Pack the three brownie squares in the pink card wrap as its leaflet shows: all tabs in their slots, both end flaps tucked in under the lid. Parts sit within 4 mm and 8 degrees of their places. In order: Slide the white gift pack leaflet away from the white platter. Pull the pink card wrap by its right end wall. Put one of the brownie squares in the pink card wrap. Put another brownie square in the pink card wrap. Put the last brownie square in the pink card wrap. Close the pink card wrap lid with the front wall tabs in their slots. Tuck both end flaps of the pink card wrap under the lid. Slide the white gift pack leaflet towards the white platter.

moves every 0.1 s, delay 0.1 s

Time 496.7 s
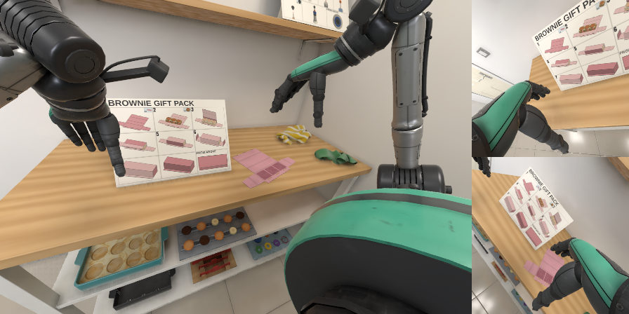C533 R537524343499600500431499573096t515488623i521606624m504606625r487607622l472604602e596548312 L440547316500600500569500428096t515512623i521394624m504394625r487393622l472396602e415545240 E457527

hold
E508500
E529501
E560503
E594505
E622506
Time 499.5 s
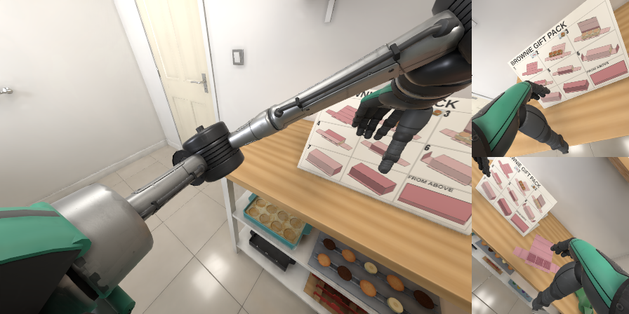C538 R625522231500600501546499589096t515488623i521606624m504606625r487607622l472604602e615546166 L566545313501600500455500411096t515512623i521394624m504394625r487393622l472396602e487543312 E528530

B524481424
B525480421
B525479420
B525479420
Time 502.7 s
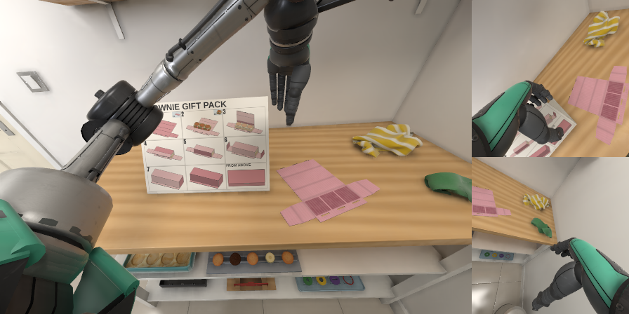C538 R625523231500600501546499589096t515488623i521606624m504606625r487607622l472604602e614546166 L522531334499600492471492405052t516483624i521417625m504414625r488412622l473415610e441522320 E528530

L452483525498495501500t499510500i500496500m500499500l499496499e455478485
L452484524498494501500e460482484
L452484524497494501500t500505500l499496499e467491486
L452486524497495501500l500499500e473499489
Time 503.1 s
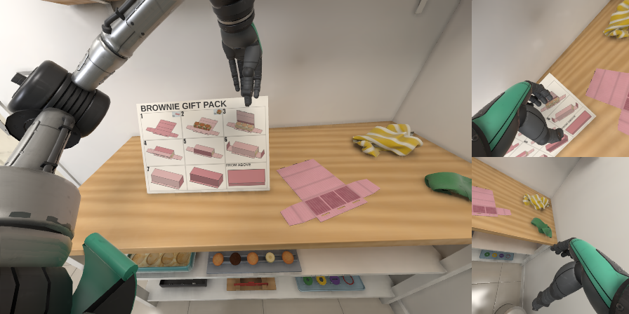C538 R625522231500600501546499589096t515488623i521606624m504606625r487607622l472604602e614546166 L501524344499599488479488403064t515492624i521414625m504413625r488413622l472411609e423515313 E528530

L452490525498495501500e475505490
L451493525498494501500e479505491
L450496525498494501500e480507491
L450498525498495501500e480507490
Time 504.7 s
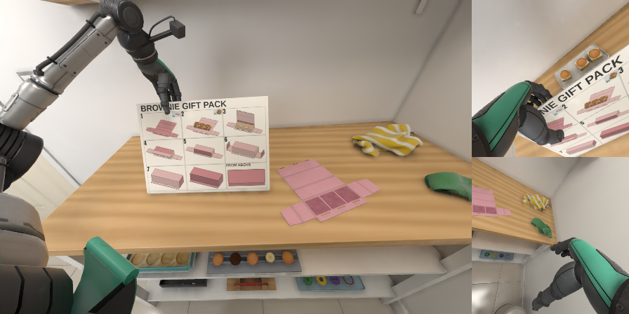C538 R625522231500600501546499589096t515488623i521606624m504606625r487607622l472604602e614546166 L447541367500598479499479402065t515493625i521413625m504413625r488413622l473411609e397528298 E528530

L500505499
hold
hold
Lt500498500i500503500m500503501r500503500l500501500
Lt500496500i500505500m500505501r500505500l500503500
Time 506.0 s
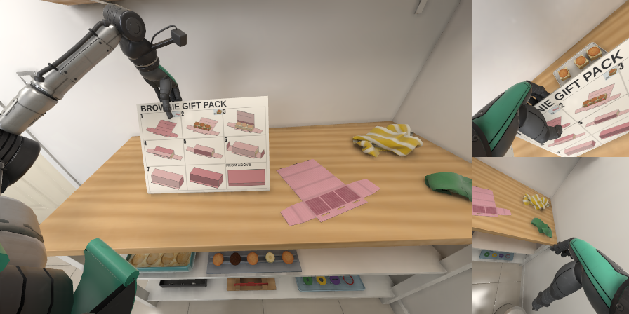C538 R625522231500600501546499589096t515488623i521606624m504606625r487607622l472604602e614546166 L447542367500598479499479402042t515483625i521426625m504426625r488426622l473421610e397529298 E528530

Lt500495500i500505500m500505500r500505500l500503500
Lt500495500i500505500m500505500r500505500l500503500
Lt500495500i500505500m500505500r500505500l500504500
Lt500495500i500505500m500505500r500505500
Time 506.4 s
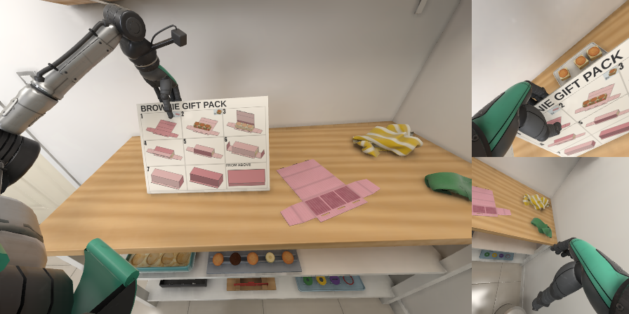C538 R625522231500600501546499589096t515488623i521606624m504606625r487607622l472604602e614546166 L447542367500598479499479402030t515478625i521433625m504432625r488432622l473425609e397529298 E528530

Lt500495500i500505500m500505500r500505500l500504500
Lt500495500i500505500m500505500r500505500l500504500
Lt500495500i500505500m500505500r500505500l500504500
Lt500495500i500505500m500506500r500500499l500505500
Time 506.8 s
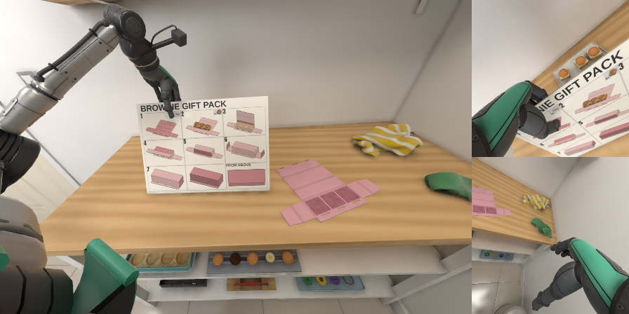C538 R625522231500600501546499589096t515488623i521606624m504606625r487607622l472604602e614546166 L447542367500598479499479402019t515472625i521438626m504438626r488437622l473430610e397529298 E528530

Lt500495500i500506500m500506500r500499500l500505500
Lt500495500i500506500m500506500l500505500
Lt500495500i500506500m500500499l500506500
Lt500495499i500501499l500506500
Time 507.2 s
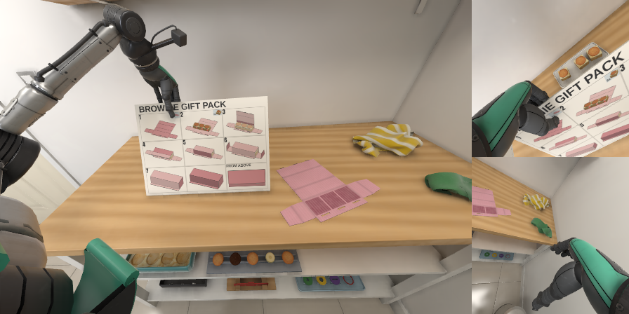C538 R625522231500600501546499589096t515488623i521606624m504606625r487607622l472604602e614546166 L447542367500598479499479402007t516466625i521444626m504444626r488436622l473436610e397529298 E528530

Lt499495499l500506500
Lt499495500l500506500
Ll500506500
Lt500497500i500499500l500501500
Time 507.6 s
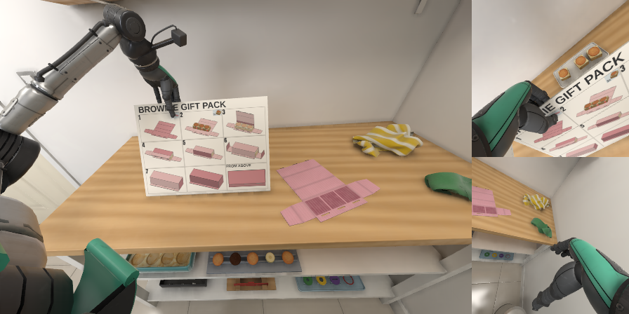C538 R625522231500600501546499589096t515488623i521606624m504606625r487607622l472604602e614546166 L447542367500598479499479402004t515462625i521444625m504441625r488436622l472442610e397529298 E528530

Lt501494498i500502500m500501500r500501499l501502499
Lt503479491i499510496m500505498r500503499l501503499
Lt505467482i499518492m500509496r500505498
Lt505465479i499519491m500509496l501504499
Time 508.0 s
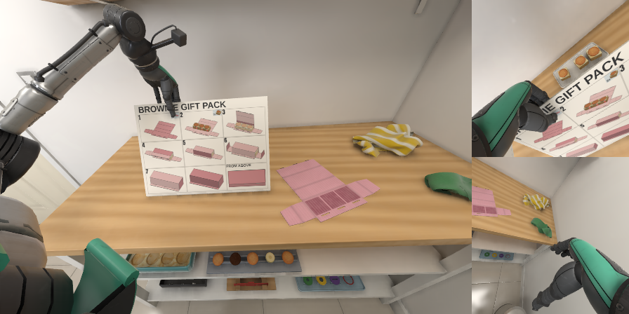C538 R625522231500600501546499589096t515488623i521606624m504606625r487607622l472604602e614546166 L447542367500598479499479402000t515458623i521445625m504444624r488439621l472442610e397529298 E528530

Lt505466480i499519491r500503499l501505498
Lt505467481
Li500520490m501508496
L500499500r500501500l502505499
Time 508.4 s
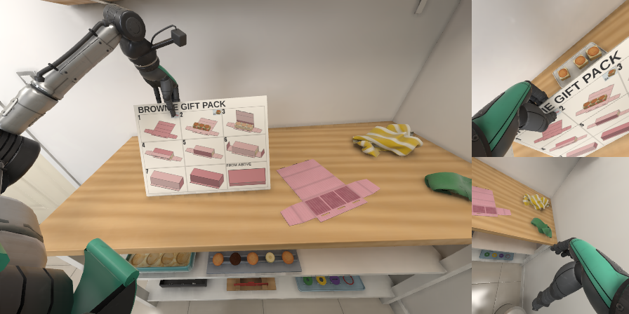C538 R625522231500600501546499589096t515488623i521606624m504606625r487607622l472604602e614546166 L447542367500598479499479402000t515457623i520445625m504444624r488442620l471442609e397529298 E528530

hold
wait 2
L501499500
L501498500
hold
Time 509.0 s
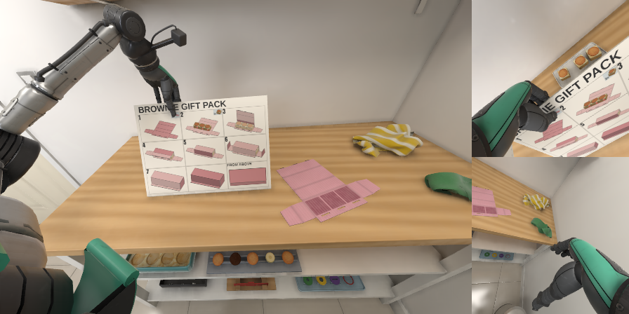C538 R625522231500600501546499589096t515488623i521606624m504606625r487607622l472604602e614546166 L447542367500598479499479402000t516457623i522445625m504445624r488443620l472443610e397529298 E528530

hold
hold
L497496500
L493492500t503468481r500501500l502505498
L491490500
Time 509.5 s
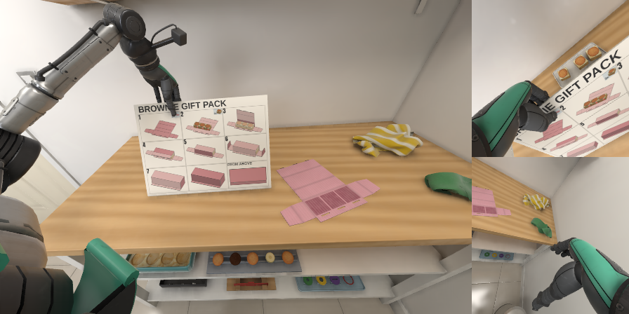C538 R625522231500600501546499589096t515488623i521606624m504606625r487607622l472604602e614546166 L446541367500598479499479402000t516457623i522445625m504445624r488443620l472443610e397528298 E528530

L490491500
L483494499t503468482r500501500l501503499
L474497499
L467498499
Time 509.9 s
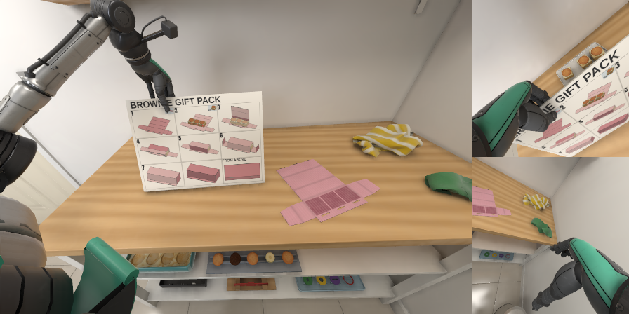C538 R625522231500600501546499589096t515488623i521606624m504606625r487607622l472604602e614546166 L442538367500598479499479402000t516457623i522445625m504445624r488444620l473445609e396528296 E528530

L464499499
L463499499500499500500
L463499499
L463499499
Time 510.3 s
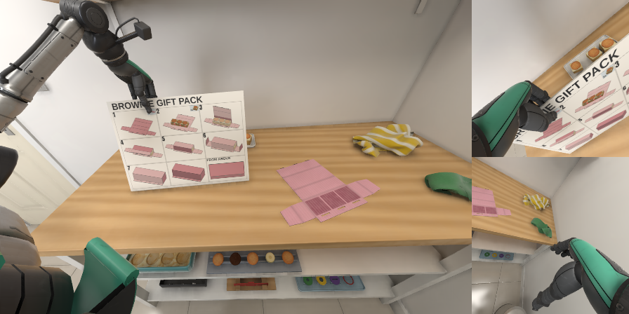C538 R625522231500600501546499589096t515488623i521606624m504606625r487607622l472604602e614546166 L425538366500598479500479402000t516457623i522445625m504445624r488444620l473445609e390531290 E528530

L463499500
L463499499t503469482i497521489r500501500l500501500
L462499499
L463499499
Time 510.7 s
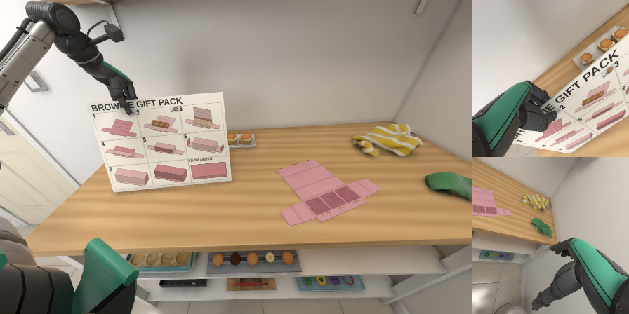C538 R625522231500600501546499589096t515488623i521606624m504606625r487607622l472604602e614546166 L409538366500598479500479402000t516457623i522445625m504445624r488444620l473445609e388532285 E528530

L463499499
L463499499i498522489r501502500l501502499
L463499499500499501500
L463499499
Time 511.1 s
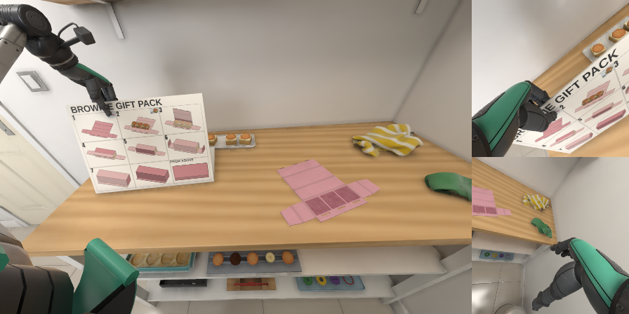C538 R625522231500600501546499589096t515488623i521606624m504606625r487607622l472604602e614546166 L393538365501598479500479402000t516457623i521445625m504445624r488445620l473445609e386532283 E528530

L464499499
L464499499
L464499499r500502499
L467500499
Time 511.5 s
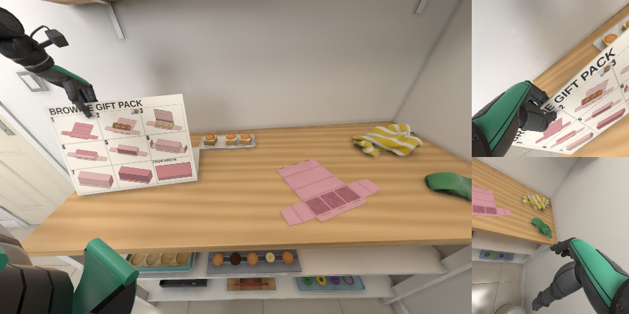C538 R625522231500600501546499589096t515488623i521606624m504606625r487607622l472604602e614546166 L377538365501598479501479402000t515457623i520445625m504445624r488445620l473446609e387531284 E528530

L472500499t503470483l499500500
L481502500
L488505500
L492507499
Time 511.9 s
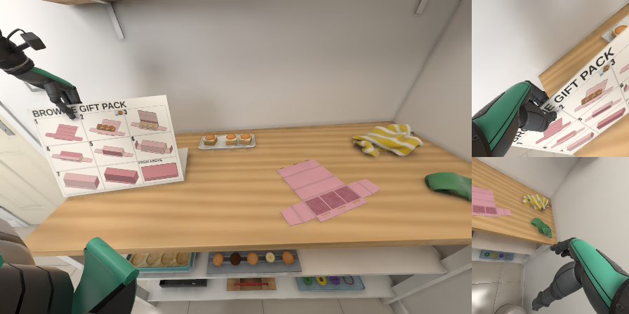C538 R625522231500600501546499589096t515488623i521606624m504606625r487607622l472604602e614546166 L366539365501598479501479402000t515457623i520444625m504445624r488446620l472446609e388531285 E528530

L492508499
L495505499
hold
hold
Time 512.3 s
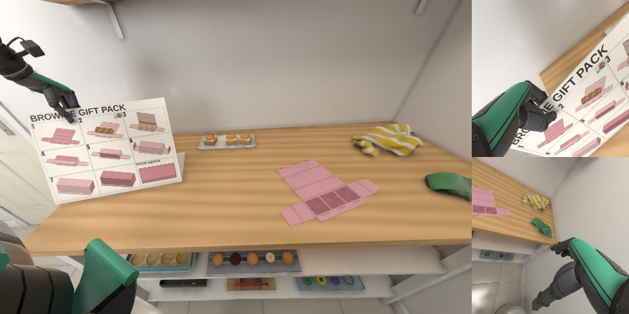C538 R625522231500600501546499589096t515488623i521606624m504606625r487607622l472604602e614546166 L364541364500598479501479402000t516456623i520444625m504445624r488446620l472446609e387531284 E528530

hold
L496496500
L492494500
L488494500
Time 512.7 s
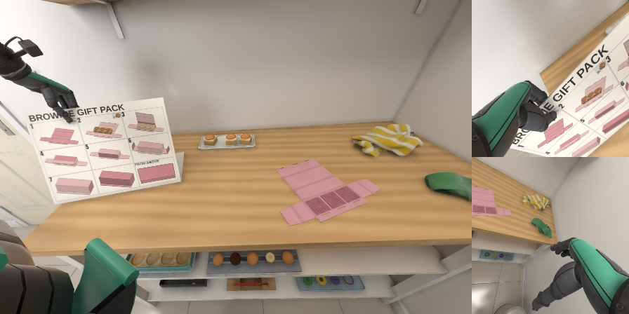C538 R625522231500600501546499589096t515488623i521606624m504606625r487607622l472604602e614546166 L362540364500598479501479402000t515456623i520444625m504445624r488446620l472446609e388531286 E528530

L485496500t502471484r500502499l501501500
L484498500
L484500500
L487503499
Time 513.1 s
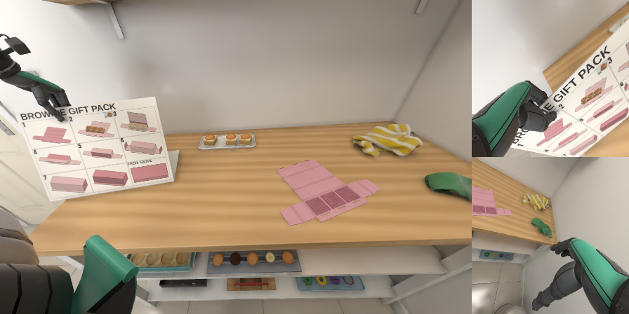C538 R625522231500600501546499589096t515488623i521606624m504606625r487607622l472604602e614546166 L355540364501598479501479402000t515456623i520444625m504445624r488446620l472446609e391528290 E528530

L491505499
L494504499
hold
hold
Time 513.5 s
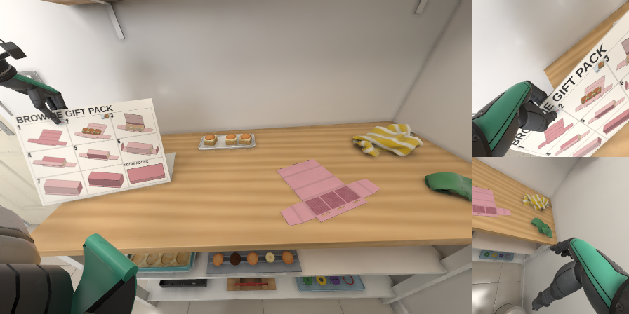C538 R625522231500600501546499589096t515488623i521606624m504606625r487607622l472604602e614546166 L353541364500598479501480402000t515456623i520444625m504445624r488446620l472446609e391528290 E528530

hold
L500500500500500500500t500479489i500514494l500501500
Lt499489496i501504499m500499500r500503498l500502499
Lt498519504i501485503m500480504r502515483l504509493
Lt497544503i502465502m500465504r503518463l509516477
Lt499546502i503460501m502453501r502512454l509516461
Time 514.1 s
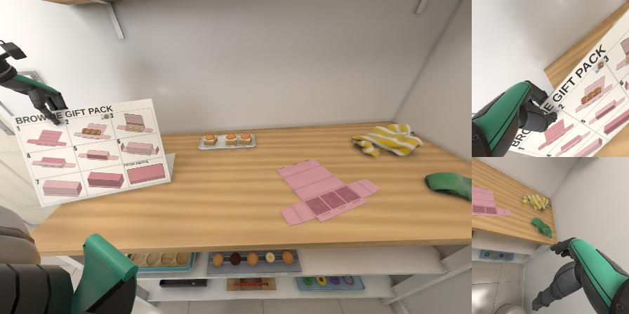C538 R625522231500600501546499589096t515488623i521606624m504606625r487607622l472604602e614546166 L353542364501598479501479402029t514474626i521430628m504428627r489457606l477456601e391528290 E528530

Lt499535497r501502462l502505461
Lt502520496i502483497m502481497r499498484l499497476
Lt502510497i501490497r500500496l499498491
Lr500500498l500500498
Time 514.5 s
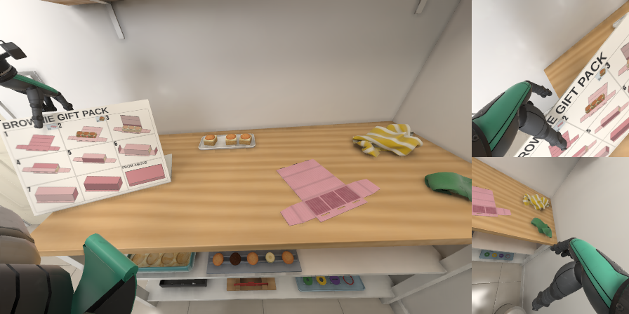C538 R625522231500600501546499589096t515488623i521606624m504606625r487607622l472604602e614546166 L353541364500598480501480402096t515510624i523398626m506394625r490461570l479460563e391528290 E528530

L504496500t500493501i500503500m500505500r500499497l500501497
L512488502t500487501i500510500m500511500r500499497l500500497
L519481504t500491501i500510500m500512500
L525476505t500495500m500511500
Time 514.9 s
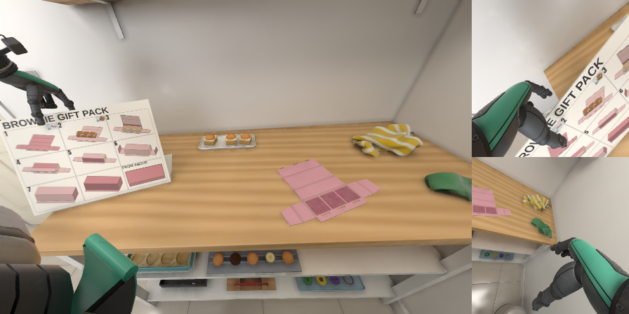C538 R625522231500600501546499589096t515488623i521606624m504606625r487607622l472604602e614546166 L357537365500598480502480402080t515500624i523407626m506403625r490460566l479461560e392527291 E528530

L528474504t500496500m500505500
L529474504t500498500m500501500
L533479501t500488501i500505501m500504500r500500498l500500499
L539486496501501499500t500499500i500502500m500502500r500500499l500499500
